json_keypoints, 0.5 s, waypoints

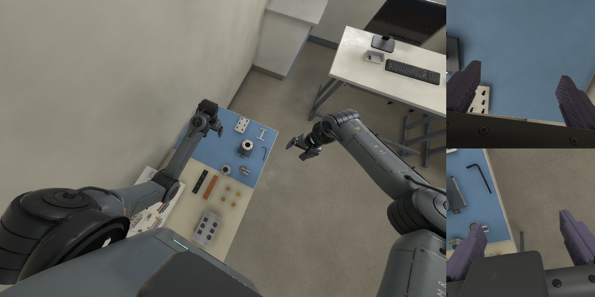R 583 -194 280, 0 0 -100, 0 -100 0, 94. L 497 253 230, 0 0 -100, 0 100 0, 94. Base. Camera 206 25 982, 29 16 -95, 47 -88 0
{"right": {"points": [583.5, -194.2, 400.2, 583.1, -137.2, 280.1, 583.1, -251.2, 280.2]}, "left": {"points": [497.7, 253.2, 350.3, 497.5, 310.2, 230.3, 497.4, 196.2, 230.3]}, "base": [0.0, 0.0, 0.000]}

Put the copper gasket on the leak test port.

{"right": {"points": [586.5, -194.7, 402.0, 586.4, -137.7, 282.0, 586.4, -251.7, 282.0]}, "left": {"points": [500.9, 252.8, 352.0, 501.0, 309.8, 232.0, 500.9, 195.8, 232.0]}, "base": [36.6, 9.5, -0.065]}
